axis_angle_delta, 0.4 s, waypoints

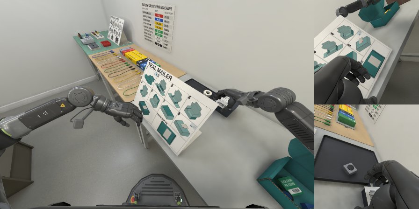R 475 -334 959, 17 18 -97, 96 18 20, 60, tips 15 9 125, 21 84 126, 4 85 126, -12 85 121, -28 87 109. L 340 113 966, 0 -26 -96, 0 96 -26, 38, tips 15 -20 124, 21 -73 125, 4 -73 125, -12 -73 121, -28 -75 109. Base. Camera 90 0 1382, 67 1 -75, 1 -100 0

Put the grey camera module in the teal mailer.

right position: 11.0 7.2 -4.4; rotation: -0.28 0.42 -0.86 27.4; gripper: 6.0; thumb: 0.0 0.0 0.0; index: 0.0 0.0 0.0; middle: 0.0 0.0 0.0; ring: 0.0 0.0 0.0; little: 0.0 0.0 0.0
left position: 0.2 0.1 0.0; rotation: -0.99 -0.04 0.10 0.1; thumb: 0.0 0.0 0.0; ring: 0.0 0.1 0.0; little: 0.0 0.1 0.0
base: 0.0 0.0 0.0
